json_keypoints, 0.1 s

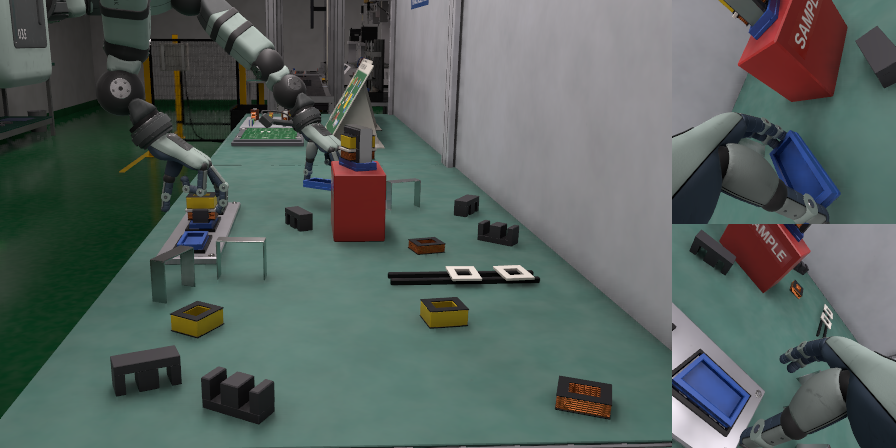R 405 -133 89, 0 1 -100, 100 -6 0, 73, tips 12 -3 105, 20 83 105, 5 82 105, -8 34 55. L 624 205 61, 0 0 -100, -80 60 0, 72, tips 12 5 105, 20 -80 106, 5 -81 105, -9 -34 51. Base. Camera 576 -1198 342, 5 96 -26, 100 -5 1
{"right": {"points": [405.4, -134.1, 209.3, 358.9, -130.7, 89.3, 452.0, -135.9, 89.3], "thumb": [12.1, -3.5, 104.8], "index": [20.0, 82.6, 105.3], "middle": [5.4, 82.1, 105.3], "ring": [-8.2, 33.9, 54.6]}, "left": {"points": [623.3, 205.3, 181.2, 586.8, 232.6, 61.0, 660.7, 177.3, 61.4], "thumb": [12.2, 4.6, 104.9], "index": [19.6, -80.2, 105.5], "middle": [4.8, -80.6, 105.0], "ring": [-8.7, -33.7, 50.7]}, "base": [0.0, 0.0, 0.000]}

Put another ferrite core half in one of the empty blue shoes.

{"right": {"points": [419.1, -195.6, 214.9, 369.1, -189.1, 94.9, 469.1, -200.6, 94.9], "thumb": [12.2, -9.1, 103.7], "index": [20.0, 88.0, 105.2], "middle": [5.4, 88.0, 105.2], "ring": [-8.2, 34.0, 54.7]}, "left": {"points": [587.5, 195.4, 186.8, 560.0, 222.8, 66.8, 614.5, 167.2, 66.8], "thumb": [12.7, -18.7, 107.2], "index": [18.8, -67.4, 106.3], "middle": [4.9, -69.4, 104.7], "ring": [-8.7, -34.2, 49.1]}}
